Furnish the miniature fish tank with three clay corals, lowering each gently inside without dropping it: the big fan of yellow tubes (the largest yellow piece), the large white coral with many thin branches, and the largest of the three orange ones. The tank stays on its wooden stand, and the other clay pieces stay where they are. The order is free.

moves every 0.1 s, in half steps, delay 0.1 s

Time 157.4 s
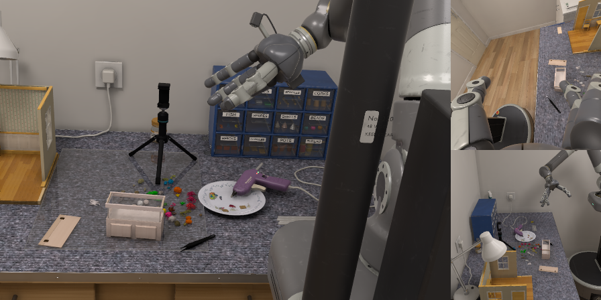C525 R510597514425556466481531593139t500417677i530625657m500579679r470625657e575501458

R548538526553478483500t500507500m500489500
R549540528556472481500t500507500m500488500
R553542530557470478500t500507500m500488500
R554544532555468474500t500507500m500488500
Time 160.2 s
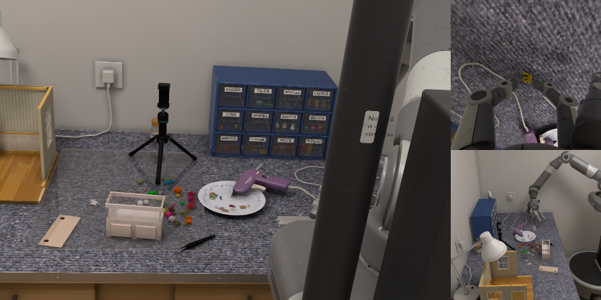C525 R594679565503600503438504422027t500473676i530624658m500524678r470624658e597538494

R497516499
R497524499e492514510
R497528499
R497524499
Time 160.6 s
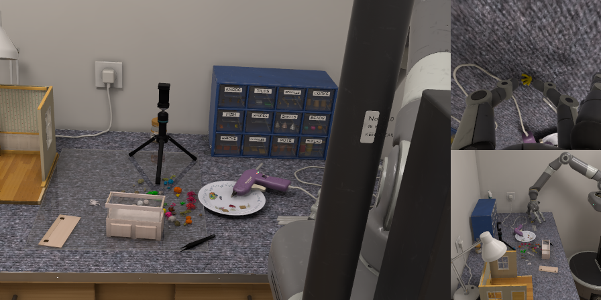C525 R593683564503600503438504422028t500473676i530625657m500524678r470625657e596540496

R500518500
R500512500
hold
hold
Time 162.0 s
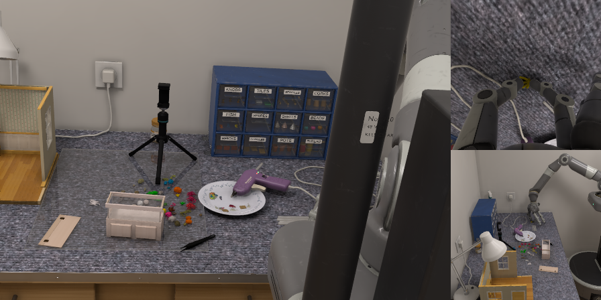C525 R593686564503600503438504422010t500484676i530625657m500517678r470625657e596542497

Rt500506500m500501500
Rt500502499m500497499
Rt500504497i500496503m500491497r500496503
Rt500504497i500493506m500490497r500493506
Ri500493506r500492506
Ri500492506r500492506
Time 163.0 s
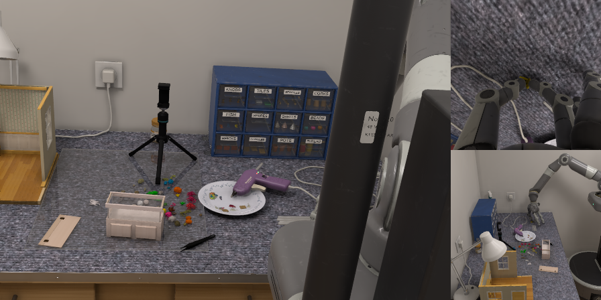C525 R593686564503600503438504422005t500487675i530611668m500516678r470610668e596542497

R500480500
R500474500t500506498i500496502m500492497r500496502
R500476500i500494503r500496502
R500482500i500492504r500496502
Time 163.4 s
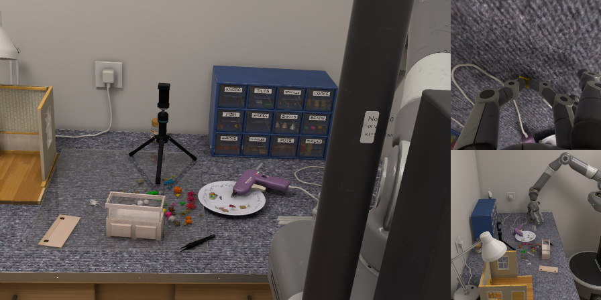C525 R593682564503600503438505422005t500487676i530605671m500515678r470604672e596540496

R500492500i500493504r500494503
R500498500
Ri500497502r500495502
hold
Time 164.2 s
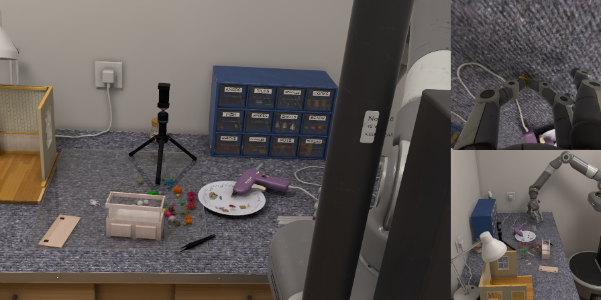C525 R593678564503600503436504423004t500487676i530596676m500515678r470595676e595537494

R470456493501512502500
R448454488498516501500
R427454483498516501500
R416458480498516501500
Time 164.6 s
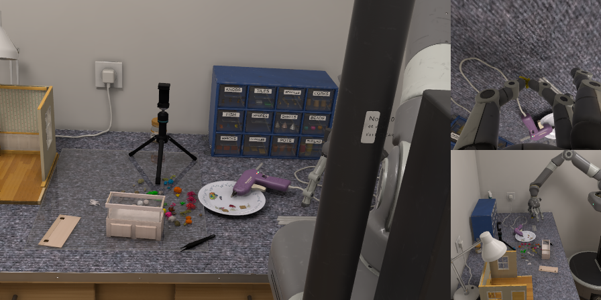C525 R582668562502600503428504430004t500487676i530596676m500515678r470595676e589529490

R413462480498516501500
R413464480498518501500
R412464478498518501500
R411464479500516500500
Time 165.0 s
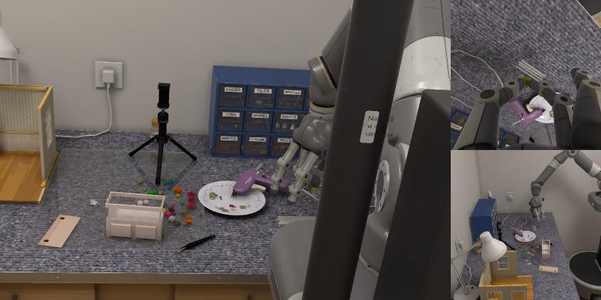C525 R563660557502600503420503441004t500487676i530596676m500515678r470595676e578522486

R411466479500516500500
R411466479498516501500
R411466479498516501500e450482477
R409470477499516503500e449486480
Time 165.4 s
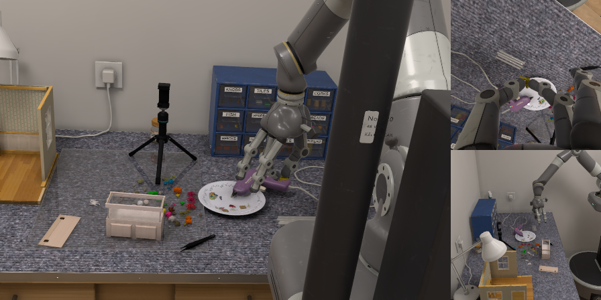C525 R543652552502600502413503451004t500487676i530596676m500515678r470595676e567518481

R408474478499516503500
R408482478498518501500
R405488478498518501500
R405494478500516500500
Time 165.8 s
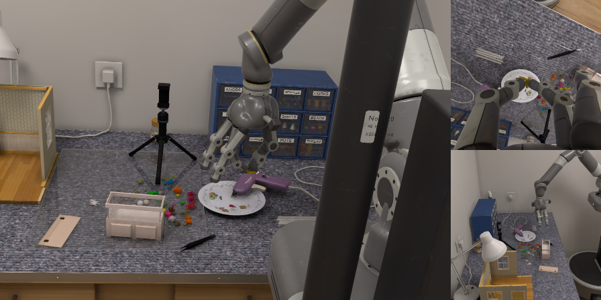C525 R522648547501600502407502464004t500487676i530596676m500515678r470595676e556516478

R405500478500516500500
R405504478499516503500
R405506478499516503500
R405504478500516500500
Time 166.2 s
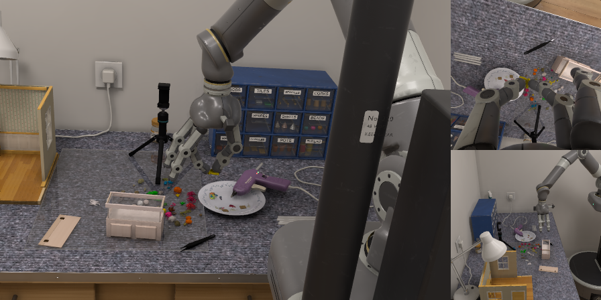C525 R501648542501600501403501476004t500487676i530596676m500515678r470595676e545519477

R405504478500516500500
R405506478499518503500
R407508477499518503500
R409512477501516502500
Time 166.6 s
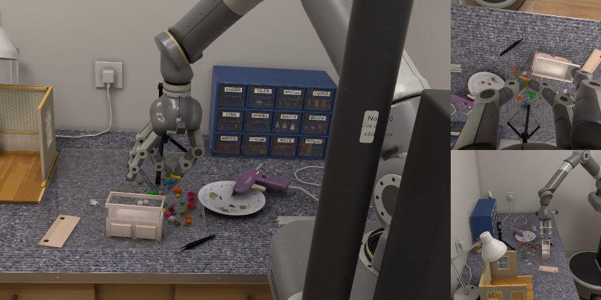C525 R482649538501600501401501488004t500487676i530596676m500515678r470595676e536523476

R416520480501516502500
R436530486498514501500
R459534491499512503500
R480530494499508503500
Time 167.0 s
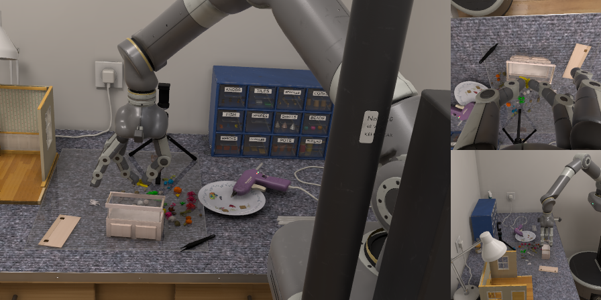C525 R465656534501600500400501501004t500487676i530596676m500515678r470595676e524533475

R494518499
R500508500
R500502500
R500500500
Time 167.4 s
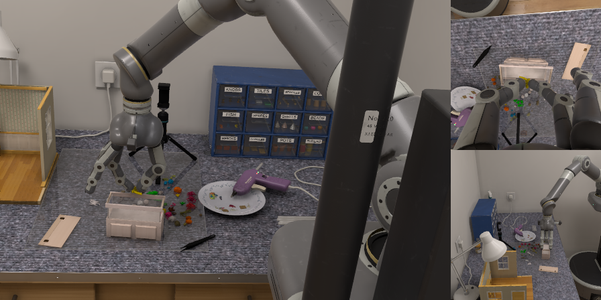C525 R464658533500600500400500502004t500487676i530596676m500515678r470595676e523534476

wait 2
R501506502
R501514502
R501526502
R501536502502500499500
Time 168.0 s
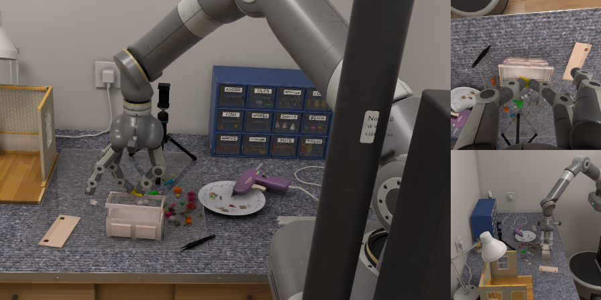C525 R464660534500600500400500502004t500487676i530596676m500515678r470595676e523535477

R501540502
R500538500
R500534500
R500530500t500507497i500499500m500493498r500499501
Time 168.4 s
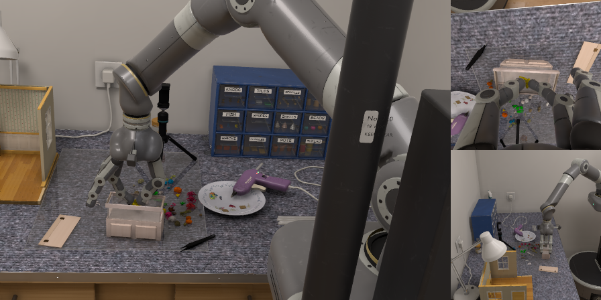C525 R464669534501600500400501502004t500487676i530596676m500515678r470595676e521541479

R500520500
R500512500
R500504500
hold
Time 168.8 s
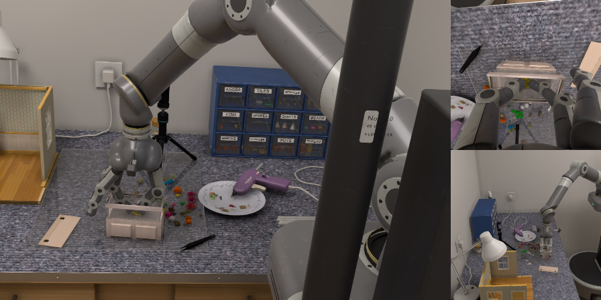C525 R464673534500600501400500502004t500487676i530595676m500515678r470595677e520543480

hold
Rt500505498m500495498
Rt500501500m500498500
Rt500499500m500501500
Rt500497500m500502500
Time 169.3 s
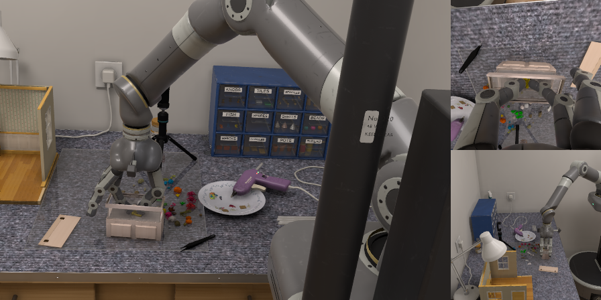C525 R464673534500600501400500502005t500487676i530595676m500515678r470595677e520543480

Rt500496500m500504500
Rt500494500i500504498r500504498
Rt500495500i500516492m500501500r500516491
Ri500517491r500519489
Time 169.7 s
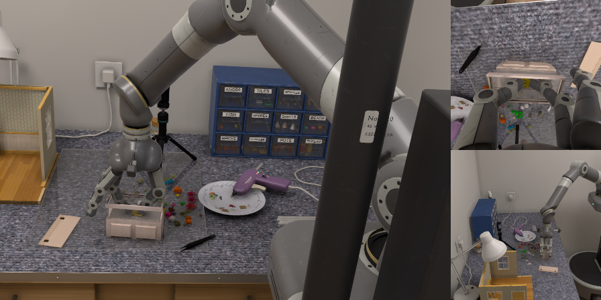C525 R464673534500600501400500502013t500483676i530597675m500519679r470597676e520543480

Ri500516490r500519488
Ri500513490r500515489
Ri500512490r500511492
Ri500509493r500507494
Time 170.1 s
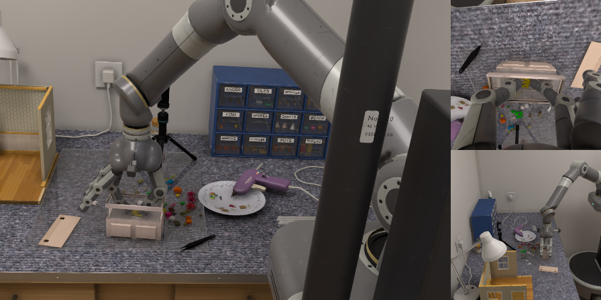C525 R464673534500600501400500502015t500480676i530617663m500519678r470619661e520543480

hold
R500498500i500502498
R500486500
R500470500i500501499
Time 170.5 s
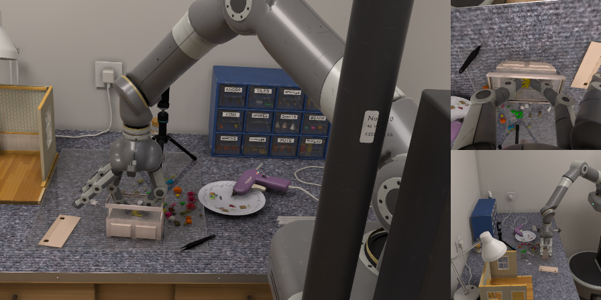C525 R464673534500600501400500502015t500480676i530624657m500519678r470624657e520543480

R502448499i500503497
R502434499i500503497
R500442500i500504496
R500464500i500503497
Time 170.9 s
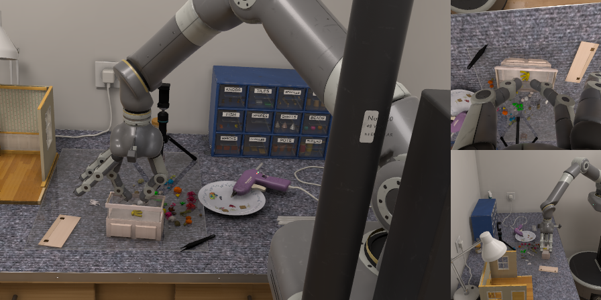C525 R464661534500600501400500502015t500480676i530620661m500519678r470624657e523535477

R500484500i500503497
hold
Ri500503497
Ri500503497
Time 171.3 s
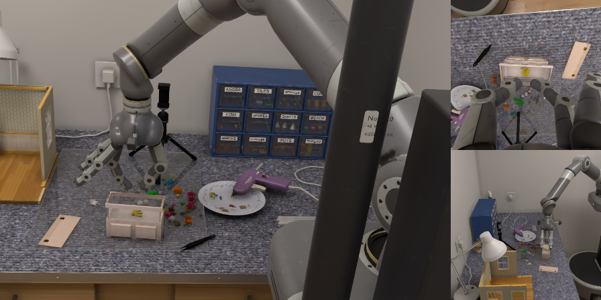C525 R464658534500600501400500502015t500480676i530619662m500519678r470624657e523534476

R499500503500502500500t500495500i500503497m500504500
R494498506501514502500t500492500i500506494m500507500
R487496513503530505500t500492500
R473494524508552512500
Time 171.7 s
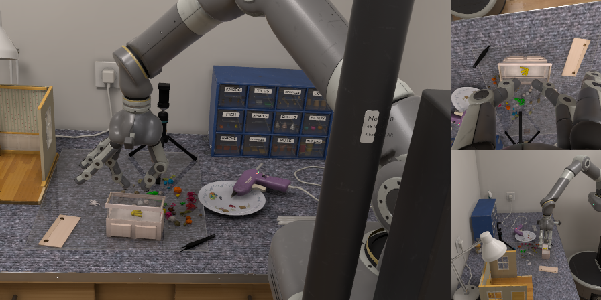C525 R463657535499600501400499510024t500475676i530618663m500523678r470624657e523534476

R463492535510572515500e476506485
R458496541507584519500e471514485
R453500545504588521500e470522491
R452508547501590523500
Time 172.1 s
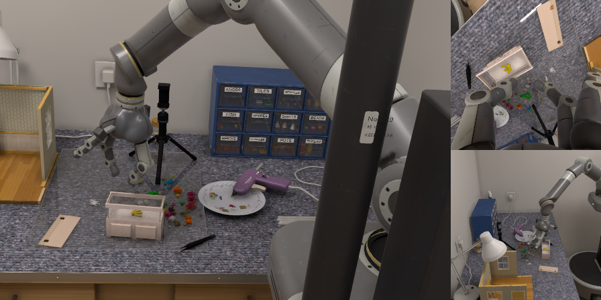C525 R453657544490599510428485568031t500472676i530619662m500526678r470624657e517538473

R450518551498592523500
R446534553491592523500
R445548552487590520500
R454560546485580517500
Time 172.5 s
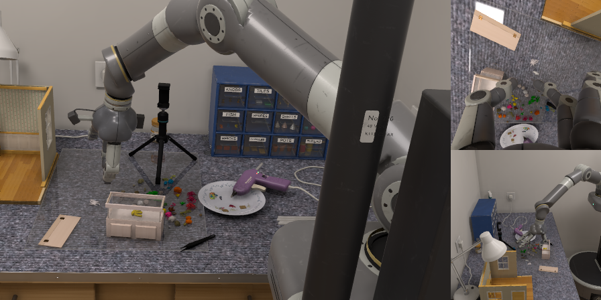C525 R443662554484598514483484597031t500472676i530619662m500526678r470624657e511548475

R461566539485568514500
R472562530489554512500
R485554517491534508500
R494534509494518506500
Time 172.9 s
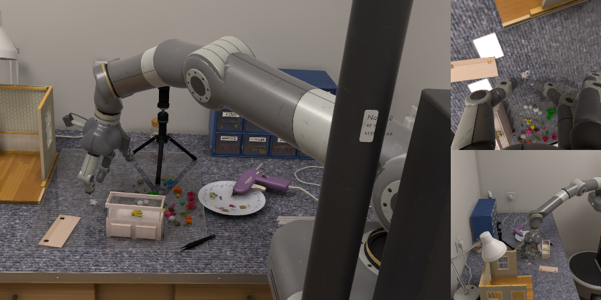C525 R435675562482598511531495595031t500472676i530619662m500526678r470624657e506573480

R498516504
hold
hold
hold
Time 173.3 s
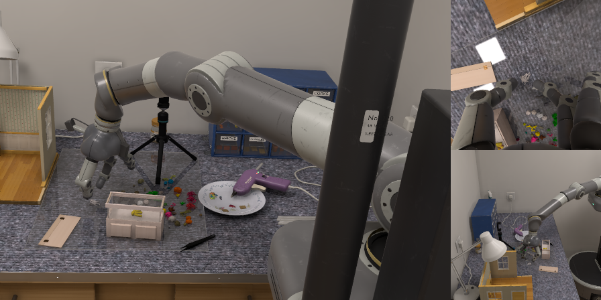C525 R435678562480597511536497593031t500472676i530619662m500526678r470624657e507580482

hold
R502516499
R501530502503500501500
R501534502
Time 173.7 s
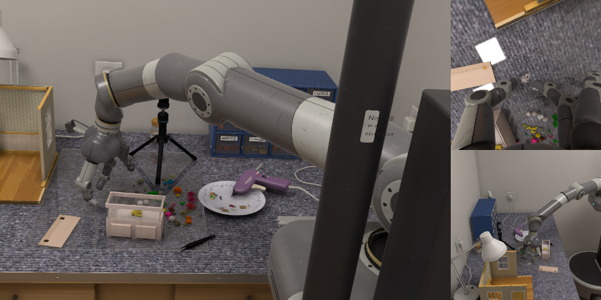C525 R435682562480597511535496593031t500472676i530619662m500526678r470624657e507582482

R500526500
R501514502
R501504502
hold
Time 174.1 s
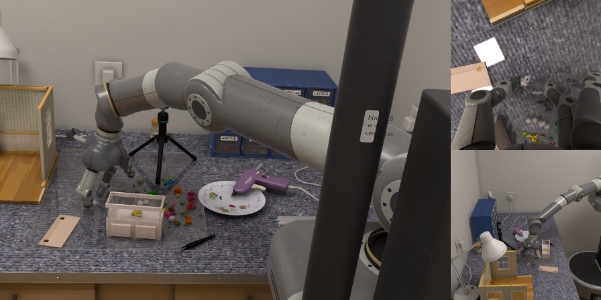C525 R435685563480597512535496593031t500472676i530619662m500526678r470624657e507585482

hold
Rt500503500m500496499
Rt500505500m500494499
Rm500494500
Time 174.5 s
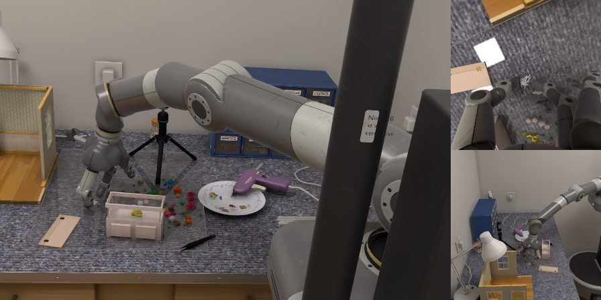C525 R435685562480597512536496593028t500473676i530619662m500524678r470624657e507584482

Rt500505500m500495500
Rt500505500m500496500
Rm500495500
Rt500504500m500495500
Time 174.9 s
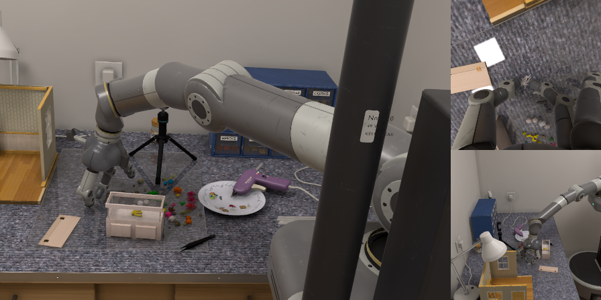C525 R435685562480597512535496593016t500478676i530619662m500518678r470624657e507584482

Rt500504500m500495500
Rt500504500m500495500
Rt500504500m500495500
Rt500504500m500495500
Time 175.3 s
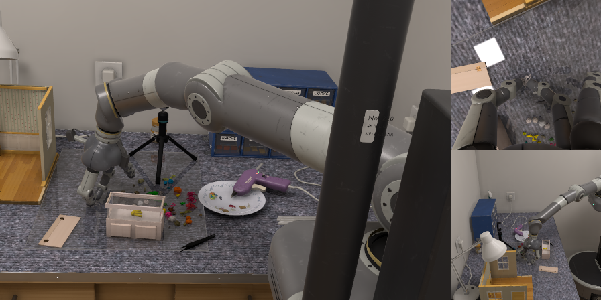C525 R435685562480597512535496593005t500483676i530619662m500511678r470624657e507584482

Rt500504500m500495500
Rt500504500m500497500
Rt500504500
Rt500505500
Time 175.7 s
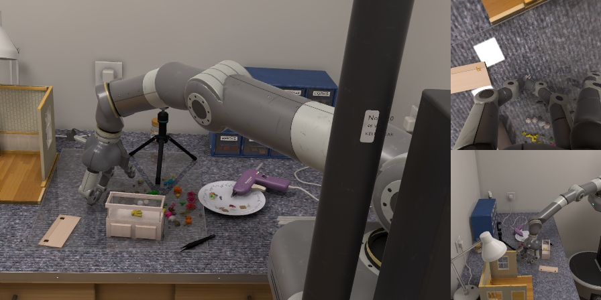C525 R435685563480597512535496593000t500486676i530619662m500508678r470624657e507584482

Rt500505500
Rt500502499m500495498
Rt500503498i500502498m500493497r500494505
Rt500503498i500499500r500493506
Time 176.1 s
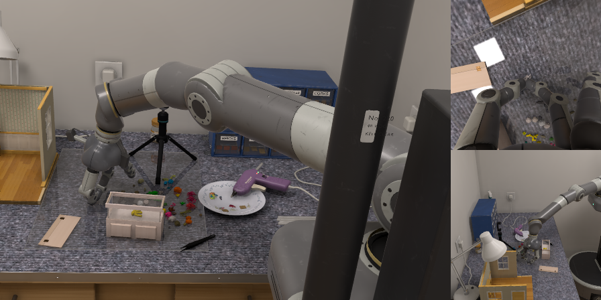C525 R435685562480597512535496593000t500488676i530619662m500508679r470624657e507584482

Ri500499501m500492497r500492506
Ri500499500r500492506
R501502497500498500500i500501499r500492506
R500502496499494498500r500494505
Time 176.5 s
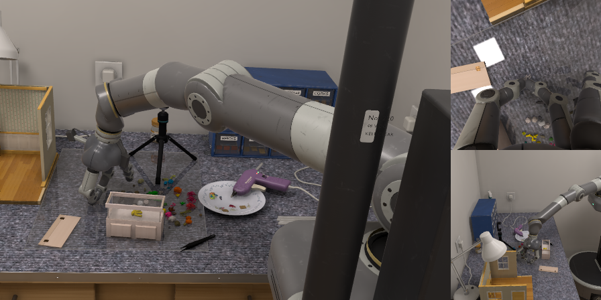C525 R435685563480597512535496593000t500488676i530615665m500507678r470614665e507584482

R499502491500490496500i500495503r500495504
R501502487503486493500r500497502
R503502482505480492500i500495503r500500499
R502500477504474491500i500496502r500501499
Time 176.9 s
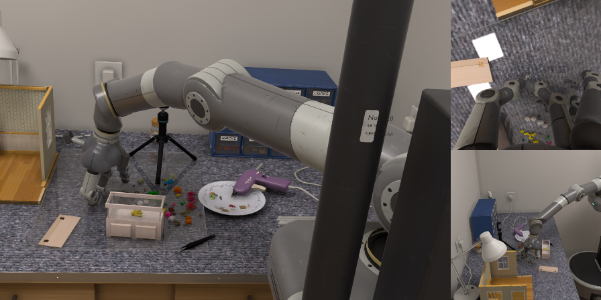C525 R435685561482598511527494596000t500488676i530611668m500507678r470609669e507584481

R501500476502472489500i500497502r500499500
R502502473501472487500m500494498
R503502472501472487500
R502502470501472487500
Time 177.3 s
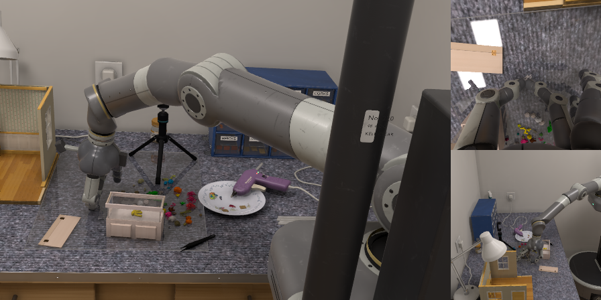C525 R436685555488599510505490599000t500488675i530608670m500507678r470608669e504581479

R502502473500476488500
R502502473498482489500
R502502473497484492500
R501502471497484492500
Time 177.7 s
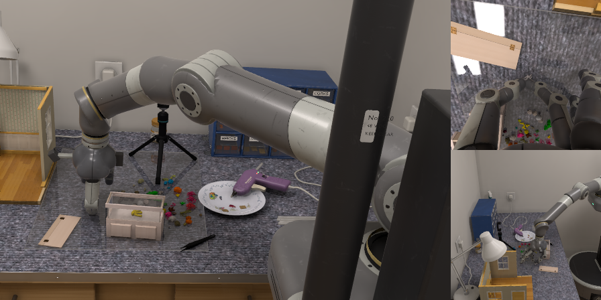C525 R436685549494599509486491599000t500488675i530607670m500507678r470607669e502578475

R503502467498484489500
R501504461495482489500
R503504460496482490500
R505504466496482493500
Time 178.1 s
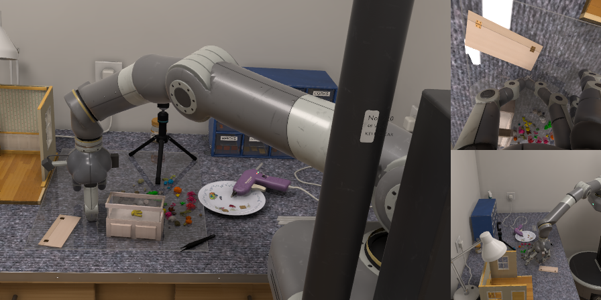C525 R437685541500600507472494596000t500488675i530607670m500507678r470607669e499575472

R503504465497480495500
R503504465498476497500
R505504466498474497500
R503504475496478498500
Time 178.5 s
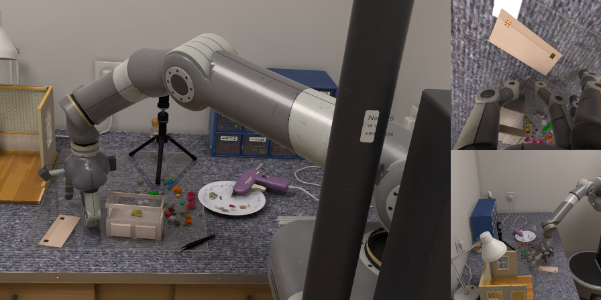C525 R438685534502600506455496589000t500488676i530607670m500507678r470607669e498569469

R503504482497484499500
R501504487499490498500
R502504492499494498500
hold
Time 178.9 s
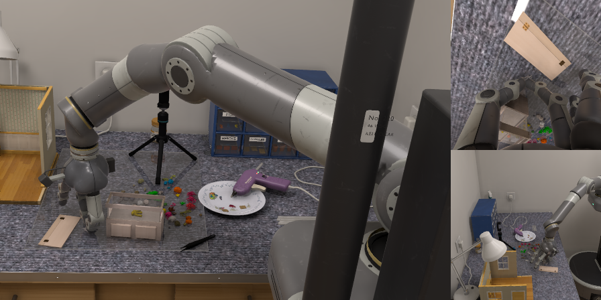C525 R438685532502600505447497585000t500488676i530607670m500507678r470607669e498567468

hold
Rt500503499i500501500m500495498
Rt500497500i500506496m500502499r500506496
Rt500489500i500513491m500513500r500512492
R500504500t500485500i500514489m500518500r500513491
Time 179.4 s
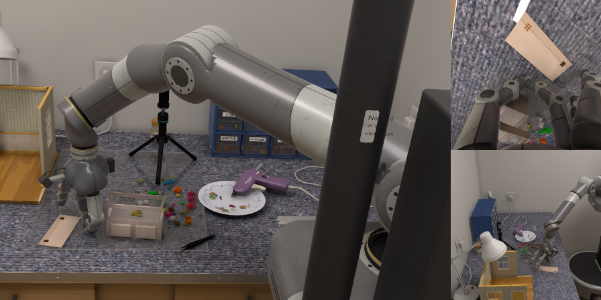C525 R438685531502600505447497585001t500485676i530614666m500509677r470613666e498567469

Ri500511491m500518501r500511492
Rt500491500m500515501r500507494
Rt500494501i500505496m500511501
Rt500496500
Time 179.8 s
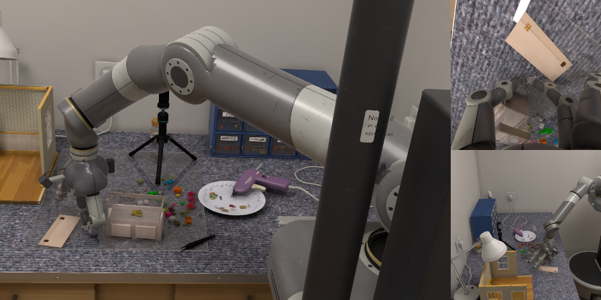C525 R438685532502600505447497585029t500473676i530621660m500526678r470623658e498567469

Rr500504497
Rt500498500r500503497
R500498500500502500500t500500501r500503497
R500486500500506500500t500501500m500501501
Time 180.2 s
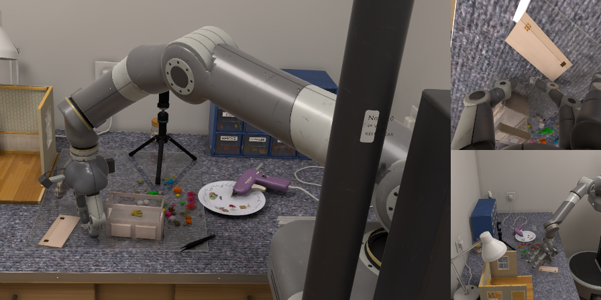C525 R438685532502600505448497585037t500470676i530625657m500530678r470624657e498567469

R500476500498514501500t500502500m500499500
R500476500498532504500m500496500
R501482502496552505500m500495500
R501486502493568504500m500496500
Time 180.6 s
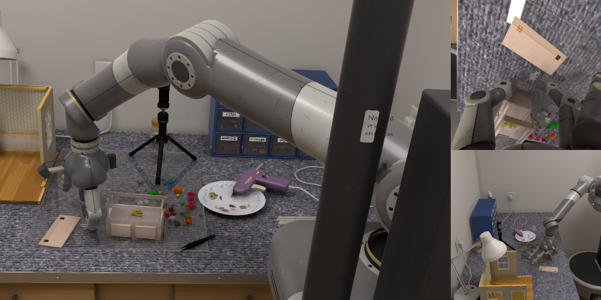C525 R438681532501600504464497593034t500471676i530625657m500529678r470625657e498565468

R501490502492574503500
R501492502492570503500
R501494502494560502500
R501494502496542500500
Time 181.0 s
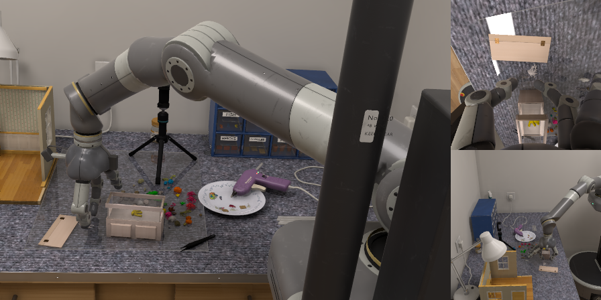C525 R438679532499600498517502598031t500472676i530625657m500526678r470625657e498565468

R500496500497524502500
R500498500498510501500
hold
hold
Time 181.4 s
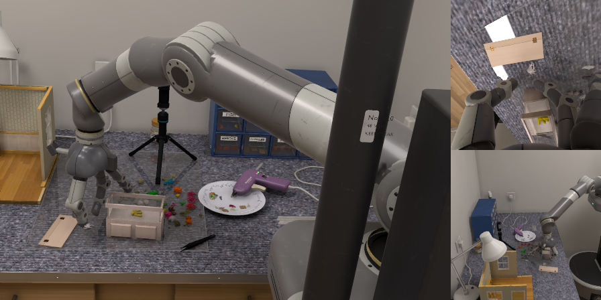C525 R438678532499600496533504594031t500472676i530625657m500526678r470625657e498566468

R496510509500502500500
R490518518500506500500
R491526523500506500500
R490528521501506502500
